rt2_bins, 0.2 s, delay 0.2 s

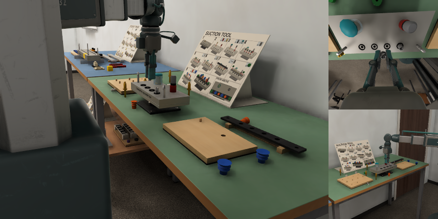R 481 -473 927, 1 0 -100, -100 -4 -1, 13. Base. Camera -391 -135 1109, 86 -39 -32, -41 -91 2

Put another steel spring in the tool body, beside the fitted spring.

0 128 128 127 128 128 128 232 128 128 128
